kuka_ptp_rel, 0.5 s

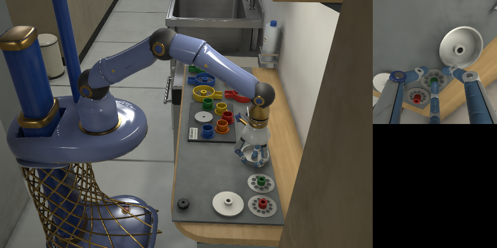R joints 16 49 -6 66 5 66 -26, 615 -191 932, 0 0 -100, 100 8 0, 32, tips 0 -24 147, 21 12 146, -21 12 146. Torso joints 530. Base. Camera 432 -1083 1742, -3 80 -60, 100 4 0

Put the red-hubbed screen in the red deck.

PTP_REL {A1 -0.07, A2 -0.06, A3 -0.01, A4 0.08, A5 -0.03, A6 -0.04, A7 0.06}
SET_base({forward 0.0, left -83.9, turn_left -0.08})
